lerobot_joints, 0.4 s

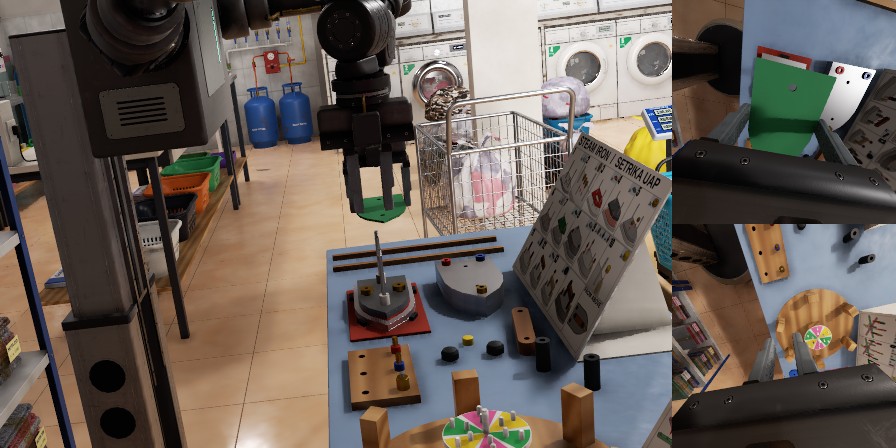R joints 124 65 -124 136 -79 8 -111, 359 -402 329, -1 -1 -100, 100 -1 -1, 25. L joints 93 5 -112 117 -69 -8 109, 386 58 201, 0 0 -100, 100 -1 0, 89. Torso joints 881. Base. Camera 329 -1345 582, -2 96 -28, 99 -2 -12
{"right_j1.pos": 124.2, "right_j2.pos": 64.8, "right_j3.pos": -123.8, "right_j4.pos": 136.4, "right_j5.pos": -79.1, "right_j6.pos": 8.1, "right_j7.pos": -111.4, "right_grip.pos": 23, "left_j1.pos": 92.7, "left_j2.pos": 5.1, "left_j3.pos": -112.2, "left_j4.pos": 117.0, "left_j5.pos": -69.2, "left_j6.pos": -7.5, "left_j7.pos": 109.3, "left_grip.pos": 81, "t1.pos": 881.5, "forward.pos": 0.0, "left.pos": 0.0, "turn_left.pos": 0.0}

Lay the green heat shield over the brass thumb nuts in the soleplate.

{"right_j1.pos": 124.6, "right_j2.pos": 64.9, "right_j3.pos": -123.7, "right_j4.pos": 136.5, "right_j5.pos": -79.3, "right_j6.pos": 8.5, "right_j7.pos": -111.5, "right_grip.pos": 23, "left_j1.pos": 87.9, "left_j2.pos": 1.8, "left_j3.pos": -114.4, "left_j4.pos": 113.4, "left_j5.pos": -68.0, "left_j6.pos": -11.4, "left_j7.pos": 109.1, "left_grip.pos": 71, "t1.pos": 879.9, "forward.pos": 0.0, "left.pos": 0.0, "turn_left.pos": 0.0}
